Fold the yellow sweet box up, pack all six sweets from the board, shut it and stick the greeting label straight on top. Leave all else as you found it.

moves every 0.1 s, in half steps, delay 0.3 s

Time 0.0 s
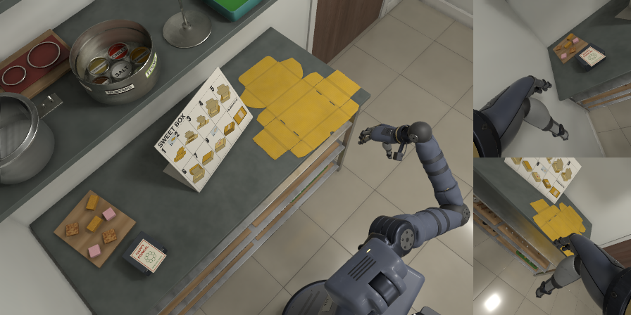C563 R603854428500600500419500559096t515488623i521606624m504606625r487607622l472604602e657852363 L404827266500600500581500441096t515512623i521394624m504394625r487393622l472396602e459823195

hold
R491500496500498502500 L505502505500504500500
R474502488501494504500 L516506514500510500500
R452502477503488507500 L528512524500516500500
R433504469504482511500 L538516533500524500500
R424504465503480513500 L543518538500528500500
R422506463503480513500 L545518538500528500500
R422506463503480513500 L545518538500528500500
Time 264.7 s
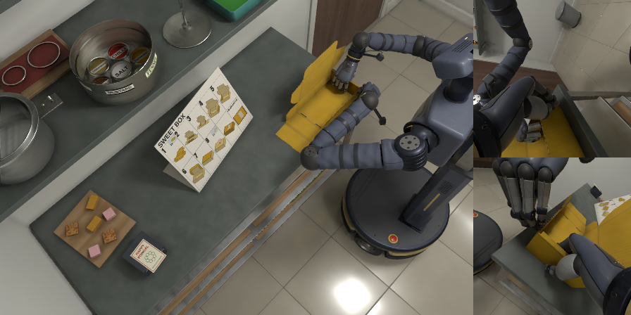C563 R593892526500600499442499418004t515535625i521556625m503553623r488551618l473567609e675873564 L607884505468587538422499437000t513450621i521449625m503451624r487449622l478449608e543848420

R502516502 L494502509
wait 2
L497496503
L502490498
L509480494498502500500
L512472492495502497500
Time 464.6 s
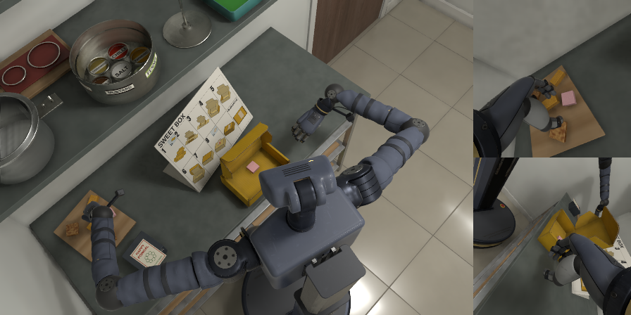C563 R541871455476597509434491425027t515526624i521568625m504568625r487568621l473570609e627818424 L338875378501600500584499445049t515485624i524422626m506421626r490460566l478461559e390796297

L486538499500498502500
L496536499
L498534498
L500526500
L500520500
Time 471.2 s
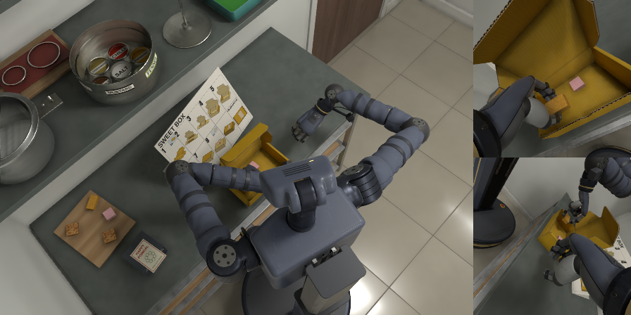C563 R541871455477597509434491425027t515526624i521568625m504568625r487568621l473570609e627817424 L486875411491599508569512429028t515477625i524434625m506434625r490457557l478458552e433804387

L479532522517500516500
L479530520517500516500
R502500500 L482526519516500514500
L487522514514500513500
L488518510512500511500e510524500
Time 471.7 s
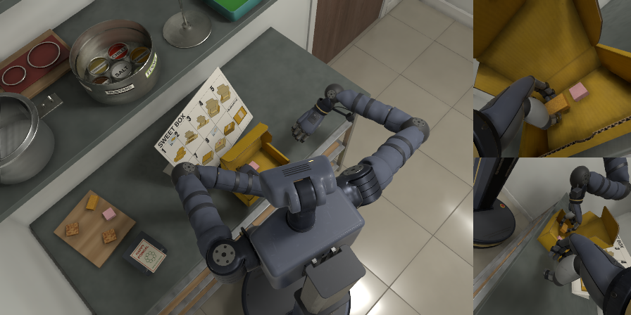C563 R541871455476597509434491425027t515526624i521568625m504568625r487568621l473570609e627817424 L480884419479595521566530431028t515477625i524434625m506434625r490457557l478458552e436810388

R498500500 L491512506509500508500
L493510505505500505500e499522494
hold
hold
R500500498
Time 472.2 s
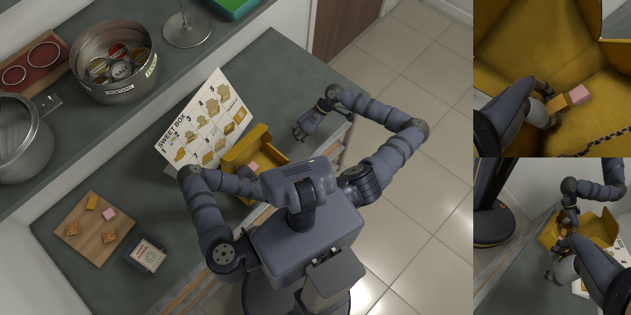C563 R541871455476597509434491425027t515526624i521568625m504568625r487568621l473570609e627818424 L477889422471591530563542435028t515477625i524434625m506434625r490457557l478458552e438815387

hold
L500500500t501493499i500503500m500502500
Lt500498500i500501500m500501500
Lt500501500i500499500m500499500
Lt500503500i500498500m500498500
Lt500504500i500497500m500497500
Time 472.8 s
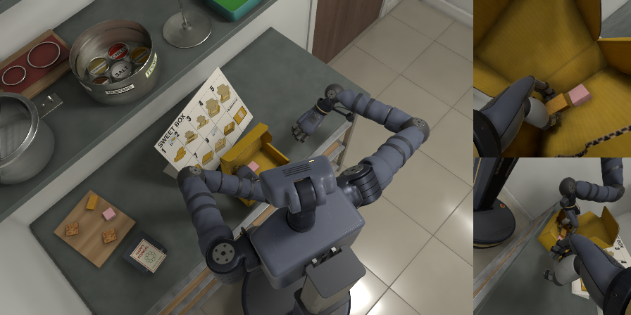C563 R541871455476597509434491425027t515526624i521568625m504568625r487568621l473570609e627818424 L477889422471591530563542435029t515477625i524434626m506434626r490457557l478458552e438816387

Lt500505500i500496500m500496500
Lt500506500i500494499m500494499r500500503l500501501
Lr500500504l501503503
Lt500506500r500500504l500501503
Lr500503504l501502503
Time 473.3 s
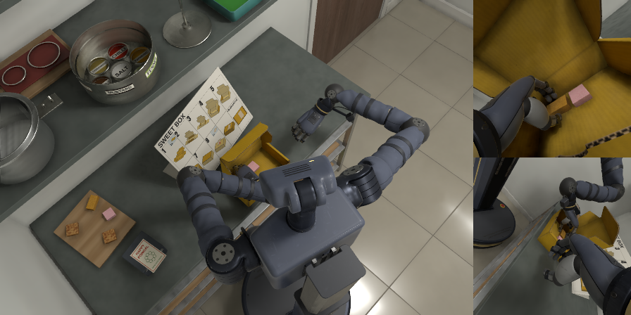C563 R541871455476597509434491425027t515526624i521568625m504568625r487568621l473570609e627818424 L477889422471591530563542435036t515480624i524429626m506428626r490457558l478459552e438816387

Lr500502504l501501503
Lt500505500r500502503l501501503
Lr500500502
Lt500505500r500500502
Lt500505501l500500501
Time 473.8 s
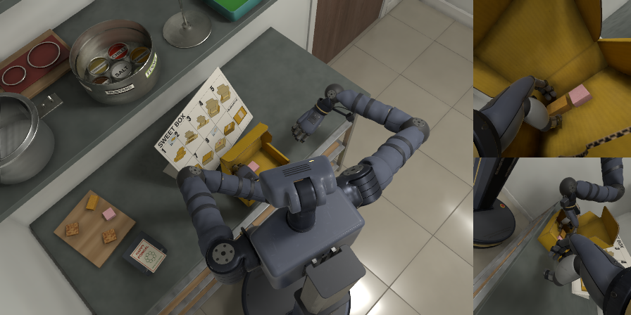C563 R541871455476597509434491425027t515526624i521568625m504568625r487568621l473570609e627818424 L477889422471591530563542435041t515482624i524426625m506425625r490460565l479462558e438816387

L502500498t500509501i500497500m500497500
L505492495497500497500t500510501
L510484492493500492500t501510500l500499501
L515472485486500487500t500505500
L521460478481500482500t500495500
L527452469478500479500t500493500
L533452462476500477500e477478493
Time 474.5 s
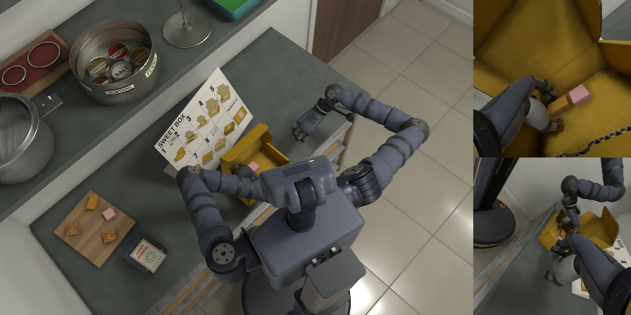C563 R541871455476597509434491425027t515526624i521568625m504568625r487568621l473570609e627818424 L478887421474593527564537433054t515491624i524423625m506423625r490460566l479461559e436814387

L538446457478500479500t500497500
L537444451479500481500e490482498
L508462432483498484500e479470491
L471484414488496489500e458474477
Re500506498 L441494412493496494500e439480460
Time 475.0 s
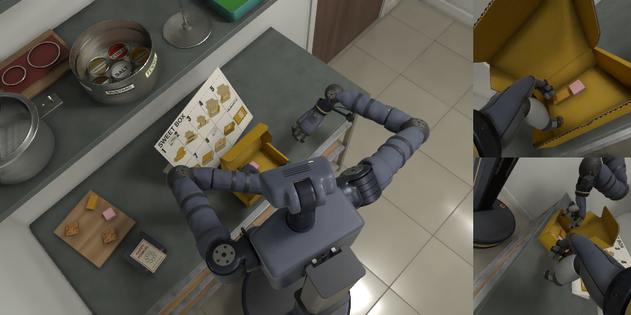C563 R541871455476597509434491425027t515526624i521568625m504568625r487568621l473570609e627818424 L488873410493599507569510428047t515485625i524423625m506423625r490460566l479461560e431809385

L422496424e432458455
L408496454500502500500e419440438
L399494485500504500500
L393494504498506500500
L387492511500506500500
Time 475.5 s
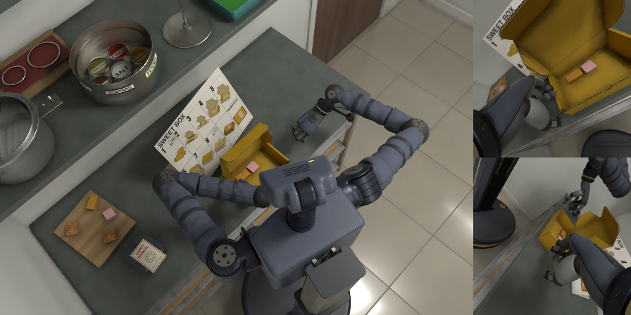C563 R541871455477597509434491425027t515526624i521568625m504568625r487568621l473570609e627818424 L476869390500600500570500429047t515484625i524423625m506423625r490460566l479461560e415798375

L388492509500506500500
L390494505500506502500
L391496501500498502500e457504364
L390500497500490500500
L387502492502486500500
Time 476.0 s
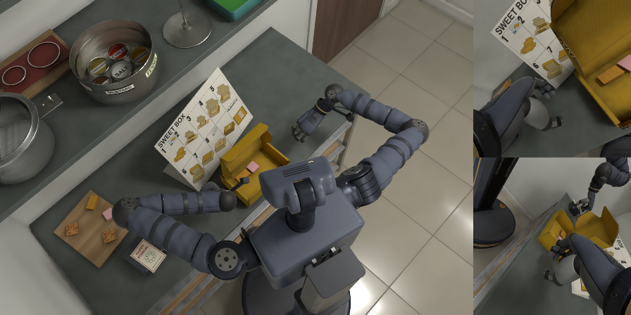C563 R541871455476597509434491425027t515526624i521568625m504568625r487568621l473570609e627819424 L447868391501600500566499425047t515484625i524423625m506423625r490460566l479461560e393788340

L389502493502484500500
L391502493500484500500
L393500494500484502500
L391500493500484502500
L391500493500484500500
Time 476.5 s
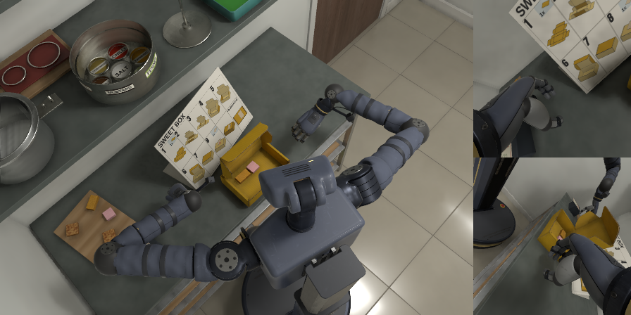C563 R541871455476597509434491425027t515526624i521568625m504568625r487568621l473570609e627818424 L417868390501600500574500432047t515484625i524423625m506423625r490460566l479461560e389791311

L390502497502482500500
L391506501502482502500
L394510510500482502500e498496508
L394510518500482500500
L395508523500482500500
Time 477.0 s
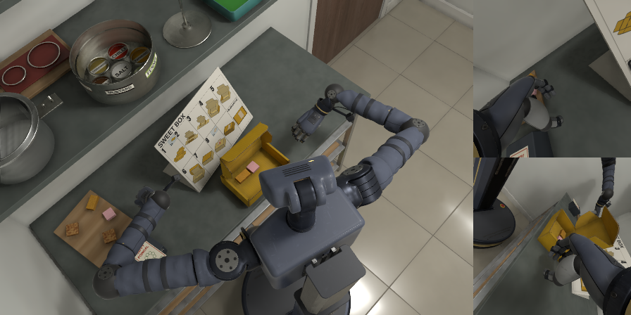C563 R541871455476597509434491425027t515526624i521568625m504568625r487568621l473570609e627818424 L388868389500600500583500444047t515484625i524423625m506423625r490460566l479461560e390793301

L395510523500482502500
L393510522500482502500e497496551
L393510520502482502500
L391508520502482502500
L394512516500482500500
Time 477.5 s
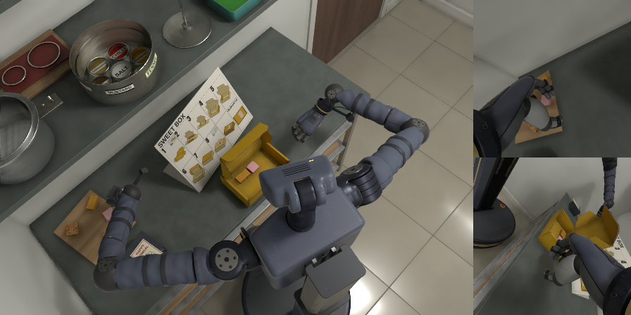C563 R541871455477597509434491425027t515526624i521568625m504568625r487568621l473570609e627819424 L359871394501600499591499459047t515484625i524423625m506423625r490460566l479461560e389792311

L403518516500484500500
L414522512500486502500
L430532503500488502500e509532561
R502500500 L447540497500490502500
L470542496
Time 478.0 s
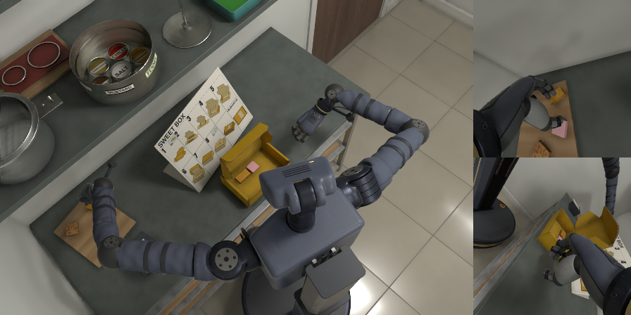C563 R541871455477597509434491425027t515526624i521568625m504568625r487568621l473570609e627819424 L329875399501600500597499475047t515484625i524423625m506423625r490460566l479461560e390797328

L490540498
L498536500
L500532500
L502526500
L502520500
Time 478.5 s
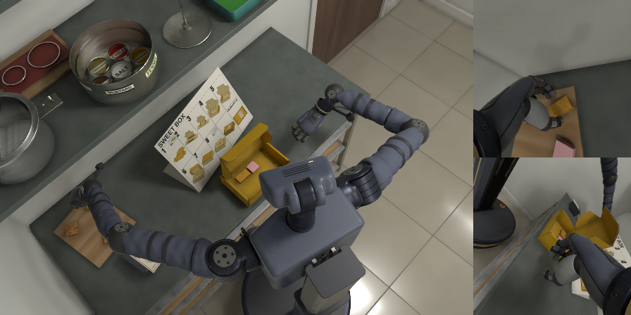C563 R541871455477597509434491425027t515526624i521568625m504568625r487568621l473570609e627819424 L321884399500600500598499479047t515484625i524423625m506423625r490460566l479461560e392805336

L500510500502498500500
L500504500
R498500500 L498500498
hold
Lt500496500i500504500m500504500
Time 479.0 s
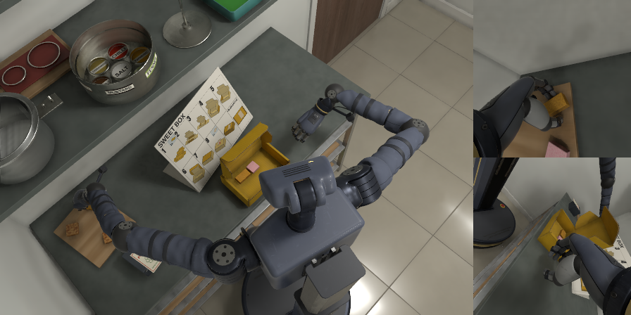C563 R541871455477597509434491425027t515526624i521568625m504568625r487568621l473570609e627819424 L321890399500600500598500480047t515484625i524423625m506423625r490460566l479461560e393808338

Lt500495500m500505500
Lt500495500i500504500m500505500
Lt500495500i500504500m500505500
Lt500495500i500504500m500505500
Lt500495500i500504500m500505500
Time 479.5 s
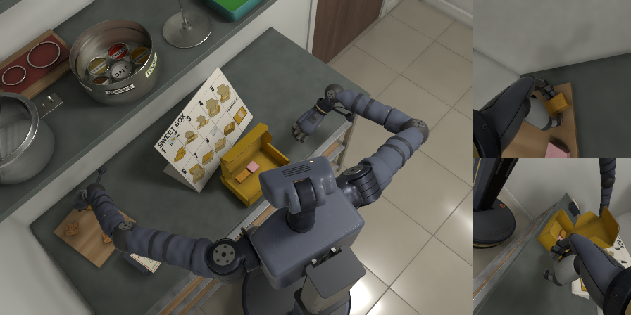C563 R541871455477597509434491425027t515526624i521568625m504568625r487568621l473570609e627819424 L321890399500600500598500480039t515481625i524426625m506427625r490460566l479461560e393808338

Lt500495500i500504500m500505500
Lt499500500i500504501m501500500
Lt500498499i499500500m500501499
Lt500493498i499501499m500503498r500500499l500500499
R502500500 L502500500t501490498i499502499m500504499r500500497l500500497
